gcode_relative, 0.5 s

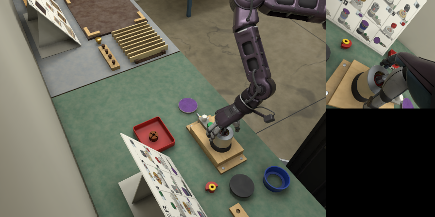R 447 -189 99, -2 0 -100, 97 -23 -2, 81, tips 12 -9 103, 20 86 105, 5 86 105, -8 34 51, -18 34 46. Base. Camera 871 156 861, -31 -55 -78, -87 49 0

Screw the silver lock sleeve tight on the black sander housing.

G91 G1 X-1.0 Y0.1 Z-0.3 A-0.4 B0.0 C49.9 S80.6
M100 (thumb) 0.2 1.2 -0.2
M100 (ring) 0.1 -0.1 3.3
M100 (little) 0.6 -1.3 3.8
